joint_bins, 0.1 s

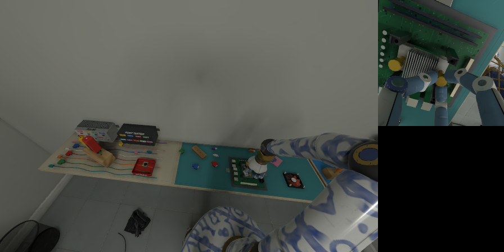R joints 30 33 36 122 -33 36 -160, 445 3 58, 0 0 -100, -99 -17 0, 12, tips 0 -14 146, 13 7 146, -12 7 146. Torso joints 579. Base. Head 25 45. Camera 14 185 754, 64 30 -71, 42 -91 0

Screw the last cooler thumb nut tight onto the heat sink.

120 125 119 128 137 126 161 0 128 128 128 128 128 128 128 129 128 128 128 128 128 128 128
